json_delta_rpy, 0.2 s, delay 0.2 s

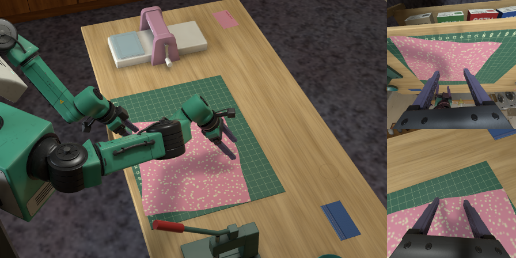R 597 -407 58, 25 -49 -84, -93 -35 -8, 61. L 439 -138 139, 36 -41 -84, 70 71 -4, 60. Camera -444 -771 1342, 61 30 -74, 45 -90 0

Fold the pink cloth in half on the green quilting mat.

{"right": {"position": {"x": 6.8, "y": 0.1, "z": 0.3}, "rotation": {"roll": -2.6, "pitch": 0.5, "yaw": 5.0}, "grip": 0.71}, "left": {"position": {"x": -1.2, "y": -3.9, "z": -26.3}, "rotation": {"roll": -0.9, "pitch": -2.1, "yaw": -2.4}}}
